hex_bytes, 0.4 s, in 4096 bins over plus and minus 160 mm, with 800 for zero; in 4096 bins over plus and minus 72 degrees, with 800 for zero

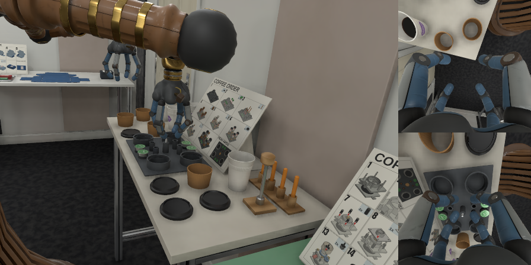R -73 332 948, 0 100 1, -89 -1 45, 46, tips 0 -33 178, 32 0 179, 0 33 179, -33 -1 179. L -355 237 1431, 0 100 0, -11 0 -99, 96, tips 0 58 179, 58 0 179, 0 -57 179, -57 0 179. Base. Camera 453, 3 33 94, 100 -9 0

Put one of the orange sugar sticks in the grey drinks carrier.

81837A6AF8068077E1C2E800800800800800800800800800800800800800800800800800800825800800800800800800800800800800800800800800800
